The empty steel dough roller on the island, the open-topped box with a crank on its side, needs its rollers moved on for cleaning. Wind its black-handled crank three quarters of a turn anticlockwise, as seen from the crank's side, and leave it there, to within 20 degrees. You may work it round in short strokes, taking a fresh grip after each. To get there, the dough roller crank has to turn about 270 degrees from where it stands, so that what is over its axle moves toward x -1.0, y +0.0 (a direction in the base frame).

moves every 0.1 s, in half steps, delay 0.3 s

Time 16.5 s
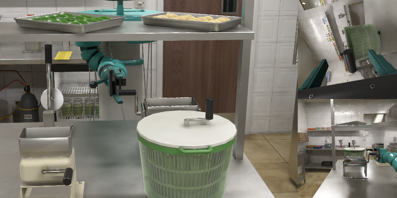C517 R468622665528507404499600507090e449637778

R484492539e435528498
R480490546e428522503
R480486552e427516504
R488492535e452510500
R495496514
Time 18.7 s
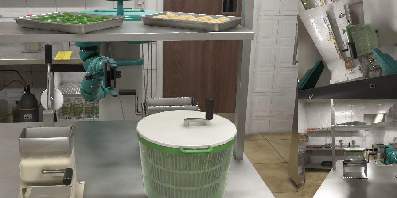C517 R461618681529507405499600507110e423650780

done
